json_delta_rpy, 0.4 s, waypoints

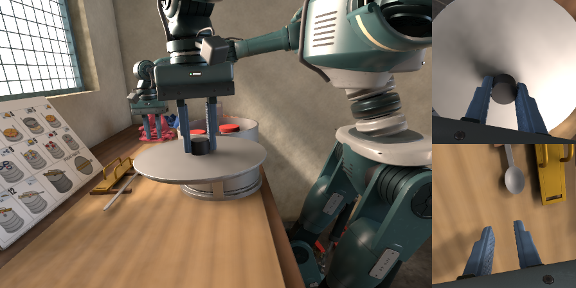R 601 -154 114, 0 0 -100, 100 -1 0, 26. L 391 273 198, 0 0 -100, 98 22 0, 29. Base. Camera 340 657 306, 6 -96 -28, -100 -5 -6

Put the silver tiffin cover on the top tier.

{"right": {"position": {"x": -0.2, "y": 0.1, "z": -0.3}}, "left": {"position": {"x": -6.0, "y": -44.9, "z": 69.0}, "rotation": {"roll": 0.0, "pitch": 0.0, "yaw": -2.5}, "grip": 0.00}}
